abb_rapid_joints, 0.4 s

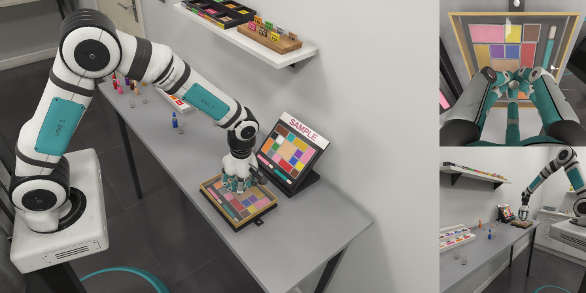R joints 1 25 110 1 44 -143, 560 -2 59, 1 1 -100, -79 61 0, 10, tips 0 -12 145, 14 -4 145, 8 12 145, -7 10 146, -11 -3 146. Torso joints 662. Base. Camera 278 -606 826, 25 70 -67, 94 -34 0
MoveAbsJ [0.5,25.1,110.3,0.8,44.0,-143.5], vmax, fine, tool0;
g_MoveTo 10.5;
Set_thumb [0.0,-12.5,145.5];
Set_index [13.7,-4.0,145.5];
Set_middle [8.2,12.0,145.2];
Set_ring [-7.2,10.5,145.6];
Set_little [-11.3,-3.0,145.6];
Set_torso [662.1];
Set_base [0.0,0.0,0.0];

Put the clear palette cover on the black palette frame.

MoveAbsJ [0.6,26.2,110.7,1.0,42.1,-143.7], vmax, fine, tool0;
g_MoveTo 0.0;
Set_thumb [0.0,0.1,137.8];
Set_index [-5.4,3.7,132.5];
Set_middle [-1.9,-2.6,134.7];
Set_ring [5.2,-5.6,132.6];
Set_little [7.1,3.0,133.2];
Set_base [0.1,0.0,0.0];
